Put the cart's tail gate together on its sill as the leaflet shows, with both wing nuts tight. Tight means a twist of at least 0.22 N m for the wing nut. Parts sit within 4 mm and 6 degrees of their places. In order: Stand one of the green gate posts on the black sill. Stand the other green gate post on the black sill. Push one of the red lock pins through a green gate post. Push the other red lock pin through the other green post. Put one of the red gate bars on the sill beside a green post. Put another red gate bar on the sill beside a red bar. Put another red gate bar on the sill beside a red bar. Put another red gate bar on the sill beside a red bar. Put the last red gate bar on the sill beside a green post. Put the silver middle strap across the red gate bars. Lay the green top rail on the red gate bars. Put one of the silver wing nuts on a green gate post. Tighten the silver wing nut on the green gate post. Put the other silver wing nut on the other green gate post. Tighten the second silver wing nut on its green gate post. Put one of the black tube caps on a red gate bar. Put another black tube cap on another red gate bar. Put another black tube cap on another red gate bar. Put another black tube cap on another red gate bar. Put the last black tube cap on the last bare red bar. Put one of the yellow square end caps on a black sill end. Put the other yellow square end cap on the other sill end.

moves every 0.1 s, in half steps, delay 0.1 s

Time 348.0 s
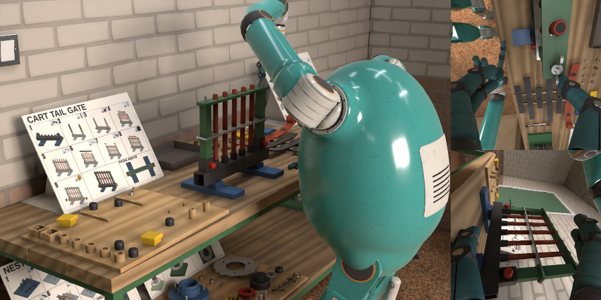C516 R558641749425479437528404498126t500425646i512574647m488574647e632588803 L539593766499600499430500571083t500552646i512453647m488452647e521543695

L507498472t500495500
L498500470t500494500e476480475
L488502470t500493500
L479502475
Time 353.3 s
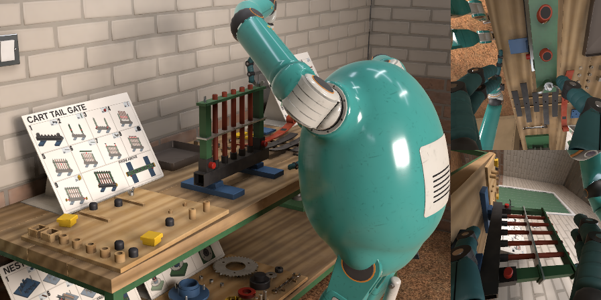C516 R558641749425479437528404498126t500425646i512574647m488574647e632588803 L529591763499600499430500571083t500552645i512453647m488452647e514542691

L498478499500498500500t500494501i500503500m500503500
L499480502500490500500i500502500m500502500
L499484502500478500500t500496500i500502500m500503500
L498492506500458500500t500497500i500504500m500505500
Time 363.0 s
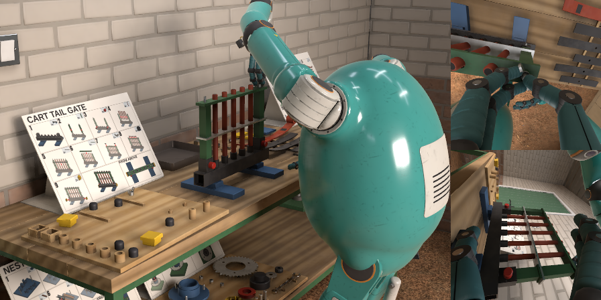C516 R558641749425479437528404498126t500425646i512574647m488574647e632588803 L527593772500600500548500588000t500505643i512487646m488496644e523550699

hold
Li500527484m500511495
L502502501
Lt500486493i500525486m500510495
Lt500493497i500513494m500505498
Lt500501500i500500501m500500499
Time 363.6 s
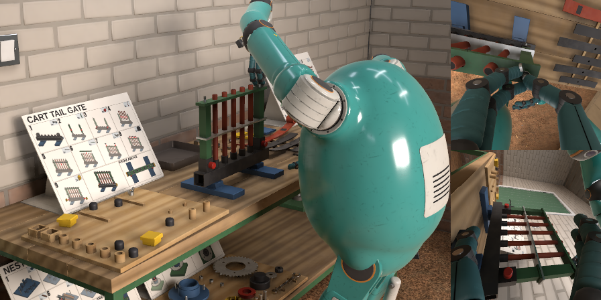C516 R558641749425479437528404498126t500425646i512574647m488574647e632588803 L527593772500600500545500589000t500505643i512487646m488495645e523550699

Lt500502500i500498500m500498500
Lt500503500i500498499m500497499
Lt500504501i500497499m500497500
Lt500509502i500495500m500493501
Lt500512503i500495500m500492502
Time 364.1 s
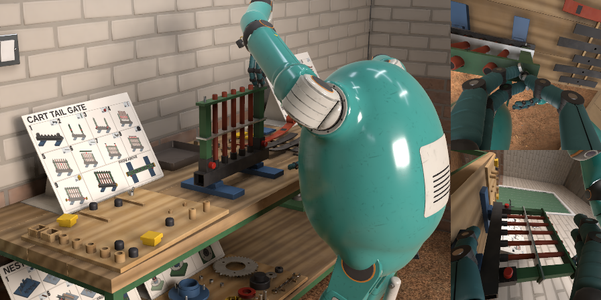C516 R558641749425479437528404498126t500425646i512574647m488574647e632588803 L527593772500600500546500589002t500507643i512484646m488492644e523550699

Lt500513503i500498500m500493502
Lt500506501i500501500m500495501
Lm500497501
L501498498500504500500t500499500
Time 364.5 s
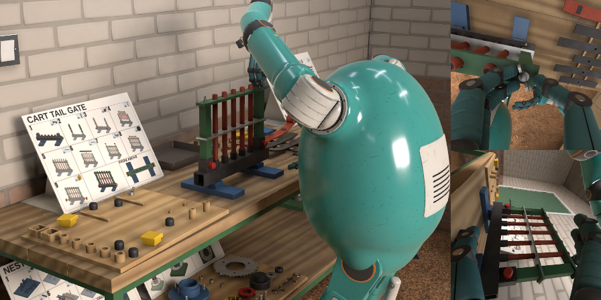C516 R558641749425479437528404498126t500425646i512574647m488574647e632588803 L527593772500600500546500589020t500520645i512481646m488484646e523550699

L503498497500512500500
L501500496500512500500
L500500497500506500500
hold
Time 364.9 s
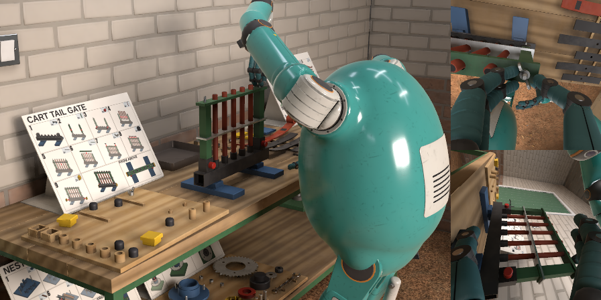C516 R558641749425479437528404498126t500425646i512574647m488574647e632588803 L528593771500600500551500586019t500519645i512482646m488483647e522550699

hold
L500502500500502500500t500499500m500501500
L500502500500508500500t500497499i500502499m500502499
L498502499500514500500t500489496i500508497m500508497
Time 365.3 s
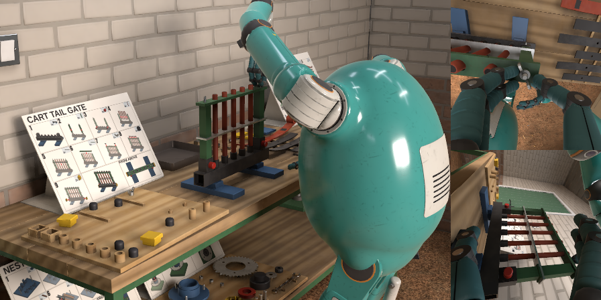C516 R558641749425479437528404498126t500425646i512574647m488574647e632588803 L528593771500600500553500585018t500518645i512482646m488483647e522550698

L498500499500520500500t500497499i500502499m500503499
L498500499500522500500t500491497i500507498m500508498
L500500500500522500500t500490496i500509497m500507498
L500500500500520500500
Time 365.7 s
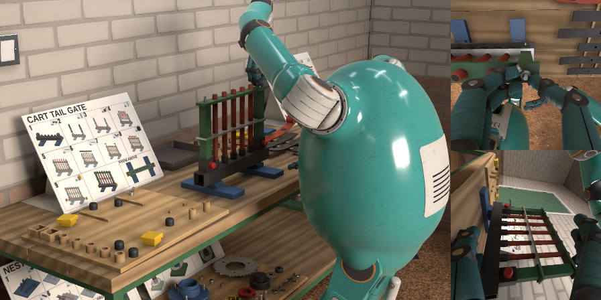C516 R558641749425479437528404498126t500425646i512574647m488574647e632588803 L527593771500600500565500576008t500513644i512485645m488490645e521550698

L500500500500516500500i500510497m500504499
L498500499500514500500t500494498i500508498m500501500
L498500499500510500500t500496499i500507498m500498501
L500500500500508500500t500498500i500505499m500496502
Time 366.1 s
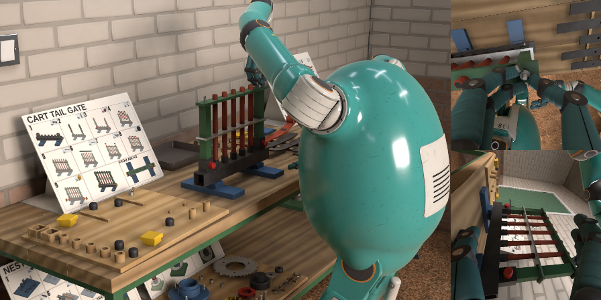C516 R558641749425479437528404498126t500425646i512574647m488574647e632588803 L527593771500600500573500569006t500512644i512484646m488494643e521550698

L500500500500506500500t500499500i500504499m500495502
L500500500500506500500t500499500m500495502
L500502500500506500500t500501500i500503499m500496501
L500502500500506500500
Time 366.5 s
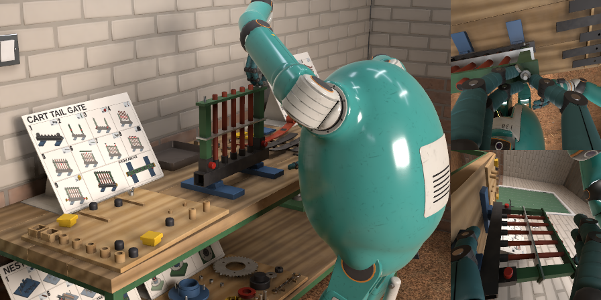C516 R558641749425479437528404498126t500425646i512574647m488574647e632588803 L527593771500600500575500566010t500514645i512484646m488489645e521550698

L499502502500506500500i500502500m500498501
L499502502500506500500
L502502501500506500500t500497499i500503499m500501500
Li500504499
